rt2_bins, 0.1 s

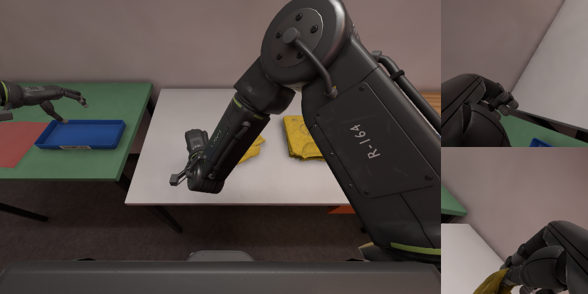R 463 92 1002, 53 12 -84, 80 24 54, 0, tips 13 39 105, 19 46 107, 3 43 106, -11 38 103, -24 39 92. L 523 457 1081, 16 -12 -98, -80 56 -20, 59, tips 13 -4 105, 18 -75 106, 3 -76 105, -10 -76 102, -24 -78 90. Base. Head 0 54. Camera 126 3 1453, 58 0 -81, 0 -100 0

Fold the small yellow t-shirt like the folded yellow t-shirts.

0 124 134 121 128 130 133 255 128 128 128 128 128 128 128 128 128 128 128 128 128 128 128 128 128 128 128 128 128 67 128 128 128 128 128 128 128 128 128 128 128 128 128 128 128 128 128 128 128 128
